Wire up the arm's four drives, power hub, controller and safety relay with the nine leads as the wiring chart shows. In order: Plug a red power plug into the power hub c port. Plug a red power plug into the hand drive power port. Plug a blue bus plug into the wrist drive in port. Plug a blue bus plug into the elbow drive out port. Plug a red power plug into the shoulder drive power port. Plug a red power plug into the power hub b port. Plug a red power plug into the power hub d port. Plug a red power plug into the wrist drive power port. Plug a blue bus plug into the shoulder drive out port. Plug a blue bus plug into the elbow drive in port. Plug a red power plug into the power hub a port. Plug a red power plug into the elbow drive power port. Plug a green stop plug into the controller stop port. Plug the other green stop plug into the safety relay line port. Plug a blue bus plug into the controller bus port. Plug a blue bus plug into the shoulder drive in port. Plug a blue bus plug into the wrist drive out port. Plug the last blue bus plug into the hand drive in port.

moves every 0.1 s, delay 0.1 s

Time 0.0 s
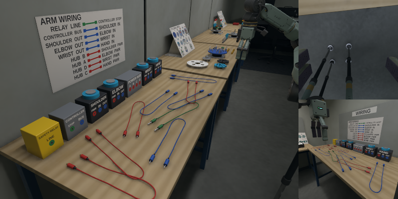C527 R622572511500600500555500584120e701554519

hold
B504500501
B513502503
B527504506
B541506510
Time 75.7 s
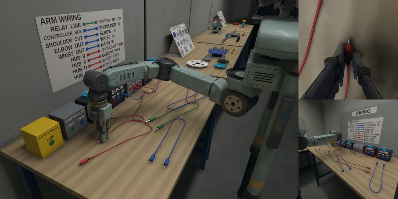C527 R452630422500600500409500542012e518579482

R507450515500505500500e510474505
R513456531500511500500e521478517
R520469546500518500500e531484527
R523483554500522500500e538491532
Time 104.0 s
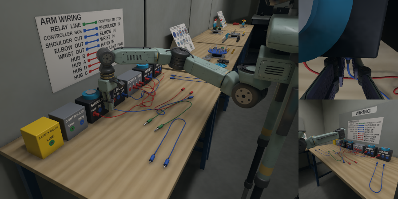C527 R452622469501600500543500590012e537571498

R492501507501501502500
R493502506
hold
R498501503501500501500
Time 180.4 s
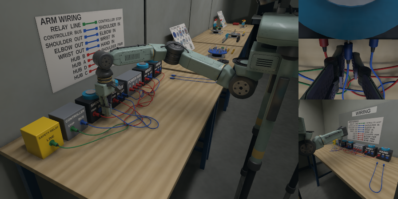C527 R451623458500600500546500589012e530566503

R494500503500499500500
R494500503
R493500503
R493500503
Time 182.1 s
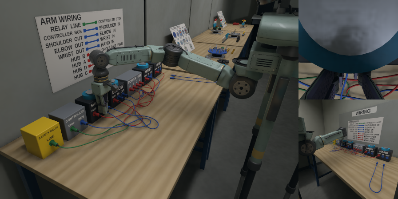C527 R446623461499600500544500590012e528568500

hold
hold
hold
hold
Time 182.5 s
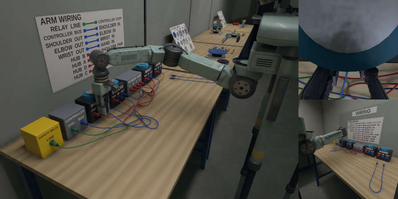C527 R447623461500600500545500589029e528568500

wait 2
R506494498e504492503
R514486498e509486509
R527477509e518481523
R537475523e528480536
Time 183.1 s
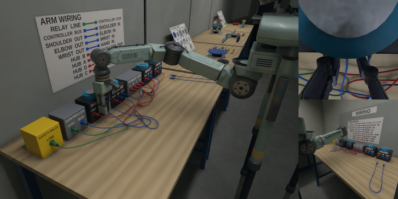C527 R449620460500600500545500589029e530565502

R541483539500499500500e536484545
R540494548499498499500
R537501554e539509548
R536502557500498499500
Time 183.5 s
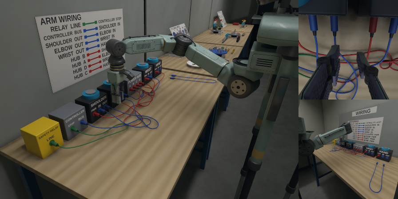C527 R465613474499600500544500590029e544559519

R536500556
R537499555500499499500e545502533
R536499555500499499500e544501528
R534500555500498499500e544501524
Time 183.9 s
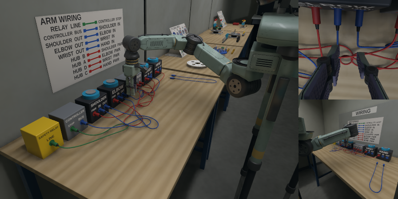C527 R480614497499600500542500591029e562562536

R535500556500498499500e546503522
R537500555e546505519
R536500556500499499500e545506516
R537500558500498499500e545506513
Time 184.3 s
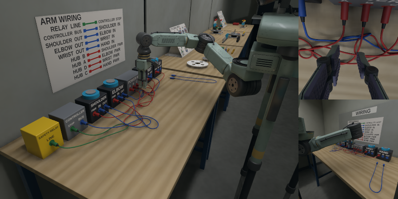C527 R495613520499600500540500592029e581563546

R537501557e544502509
R537502555500499500500e542498505
R535501555501499500500e537500503
R534501556501498499500e532503502
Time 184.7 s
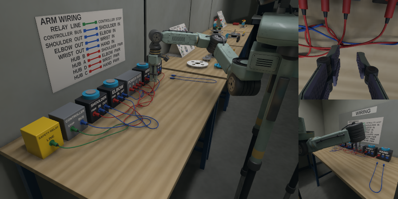C527 R510614544499600499538501593029e600564550

R534501556e528506502
R536501557500499499500e526506501
R536502554500499500500e525507500
R536503553501498500500e521507500
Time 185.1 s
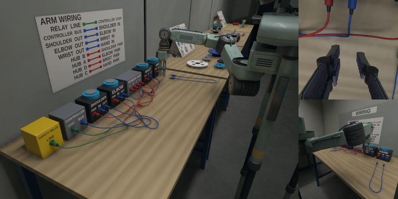C527 R525614567500600499536501593029e612566551

R536508551e519508500
R536512548e517509500
R528513537e512508500
R516510524e506506500
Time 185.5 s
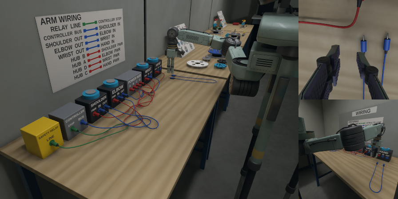C527 R540617589500600500534500594029e620570551

R506506511
R502502504
R500500500
hold
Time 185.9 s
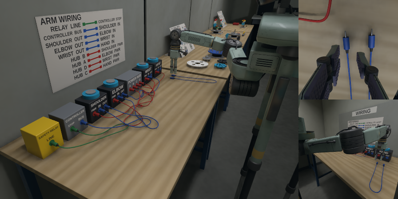C527 R544620595500600500534500594029e622572551

hold
hold
R499508499500497500500
R499516499500494500500
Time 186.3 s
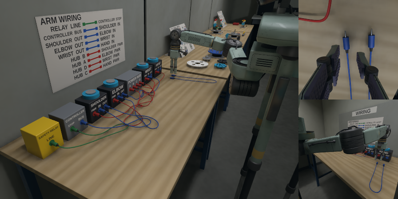C527 R544620595500600500534500594029e622572551

R500525498500494500500
R500528498500495500500
R500523498e503509501
R501515500
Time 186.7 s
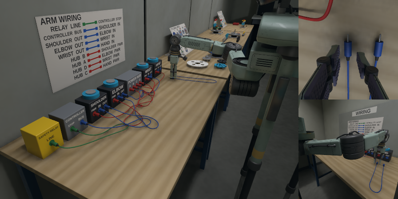C527 R544630594500600500526500597029e623577552

hold
R500502500
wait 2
R500500500500500500470
hold
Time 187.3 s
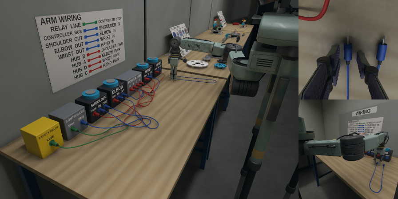C527 R544633594500600500526500597029e624578552

hold
hold
hold
hold
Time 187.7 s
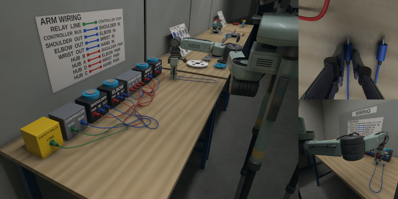C527 R544633594500600500526500597013e624578552

hold
hold
hold
hold
R499491500
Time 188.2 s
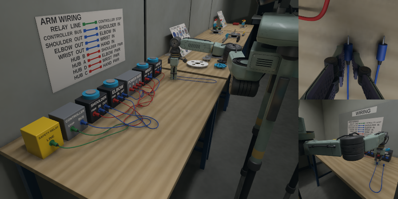C527 R544633594500600500526500597012e624578552

R499480500
R497463498500501500500
R494453493500502500500e491476497
R479463480500506500500e486477497
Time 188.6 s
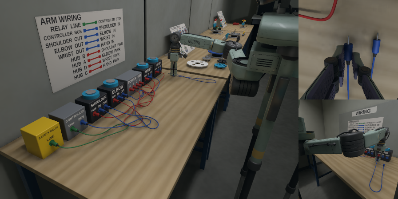C527 R543622594500600500527500596012e623575551

R464482467500510500500e477485500
R455500461499512499500e471495502
R454509465499512500500e470499502
R457515479500509500500
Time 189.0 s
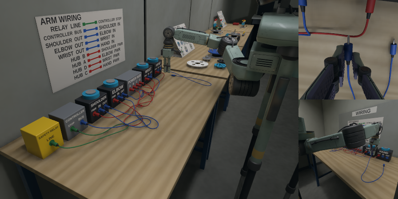C527 R529615581501600500540500592012e614568551

R463518495500505501500
R474517504
R484512505
R493505503
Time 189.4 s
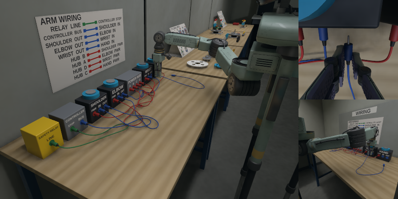C527 R515622578500600499546500589012e602571552

hold
hold
R500500500
hold
R498501501
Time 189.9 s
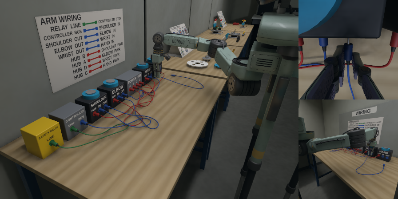C527 R514623579500600500546500589012e600572552

R496501502
R494501503500499499500
R494501504
R493500504
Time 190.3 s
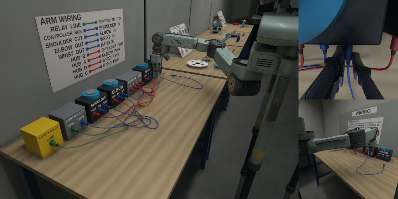C527 R513623580500600500545500589012e598572552

R493500503
R493499503
R492500504501500501500
R491499504
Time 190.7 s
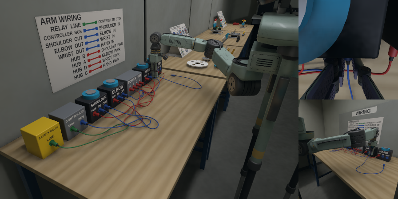C527 R510623581501600500545500589012e594573551

R491500505501500502500
R491500505501500503500
hold
R495500503
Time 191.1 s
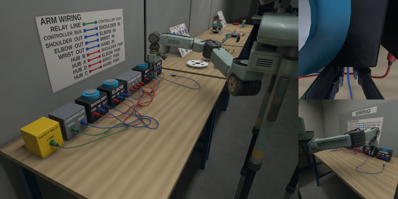C527 R509623582501600500545500589012e592573551

R498499501501500501500e503495499
R500499500
hold
hold
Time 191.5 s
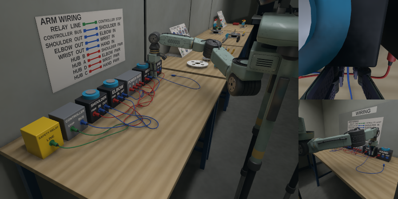C527 R509623582501600500545500589012e593572551

R500499500500500500518
hold
hold
hold
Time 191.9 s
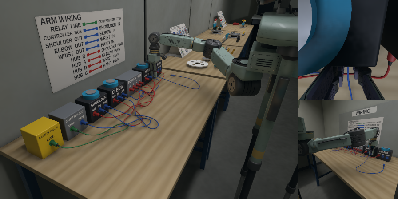C527 R509623582501600500545500589016e593572551

hold
hold
hold
hold
R505494498
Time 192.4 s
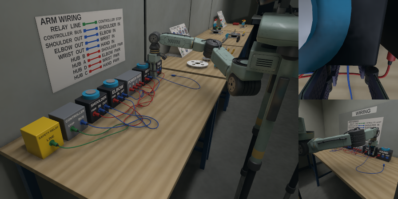C527 R509623582500600500545500589030e593572551

R511487497
R524479500500499500500
R535478506500497500500
R542485519500495500500e534493500
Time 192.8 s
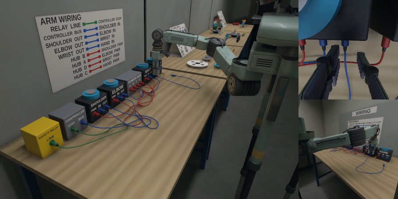C527 R516617582500600500544500590030e598570551

R543495530499492500500e529498500
R543501538499492500500e525502500
R541503540499493500500e518506501
R540506539500495499500e516506500
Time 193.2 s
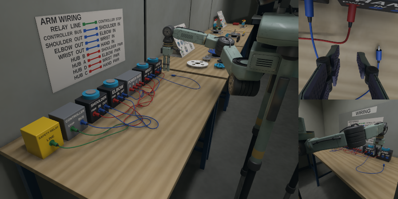C527 R533615594499600500535500594030e610569551

R537510535500496499500e513506500
R528511525
R517509515
R507504506501500500500
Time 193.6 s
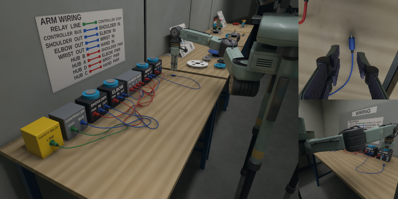C527 R547618607500600499530501595030e616571552

R503501502
hold
hold
R499508499500499500500
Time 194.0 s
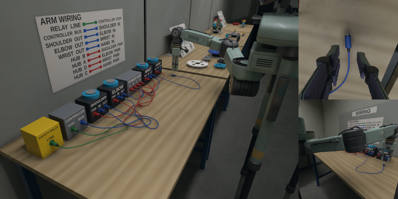C527 R548619608500600500530500595030e617572552

R499517499500498500500
R499526500500497500500
R499530500500496500500
R500525500e502510502
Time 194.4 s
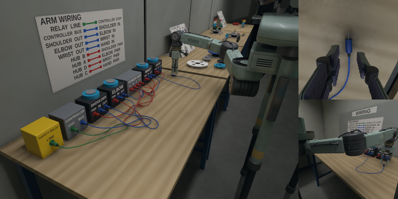C527 R547627608500600500527500596030e618575552

R500516501500498500500
R500506501
R500503500
hold
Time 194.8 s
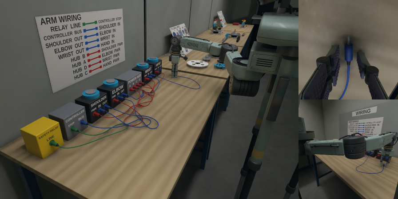C527 R547632608500600500524500597030e618579553

hold
R500500500500500500470
hold
hold
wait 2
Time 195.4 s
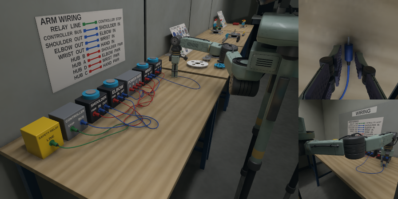C527 R547633608500600500524500597019e618579553

hold
hold
hold
hold
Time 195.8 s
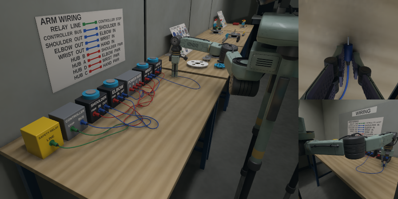C527 R547633608500600500524500597012e618579553

hold
R500491499
R500479497
R497462497500501500500
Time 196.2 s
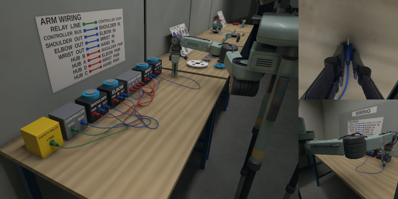C527 R547630608500600500524500597012e618578553

R491454496500504500500e487476497
R475468488500512500500e480480498
R461491482500518500500e474492500
R458511488500516500500e470503502
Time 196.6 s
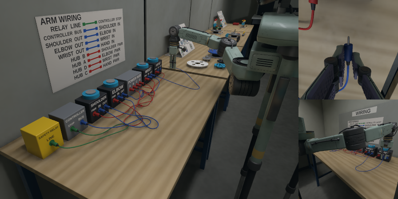C527 R541616604500600500535500594012e614570552

R466518500500509500500
R477517506
R486511506
R493505504
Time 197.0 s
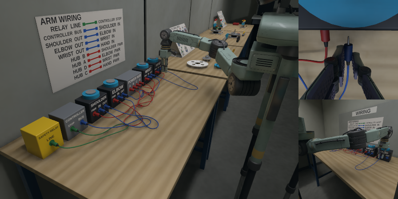C527 R528622604500600500546500589012e602573552

hold
hold
hold
R499500502
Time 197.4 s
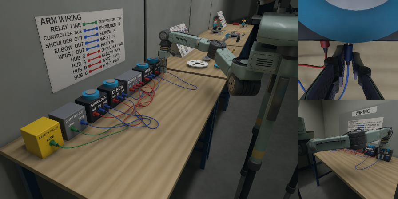C527 R527623604500600500546500589012e600574552

R497500505500499500500
R495501505
R494501504
R493500504
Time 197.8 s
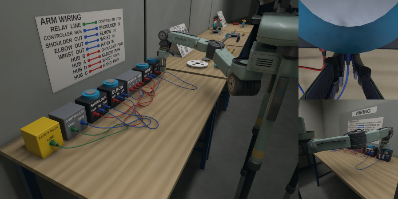C527 R525623606500600500545500589012e598574552

R493500505
R492500506
R492500506
R491500506501500501500
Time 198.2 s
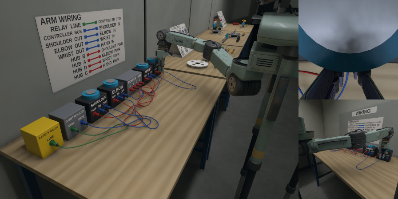C527 R523623607501600499545501589012e593575551

R490500506502500502500
R493500504
hold
R497500502
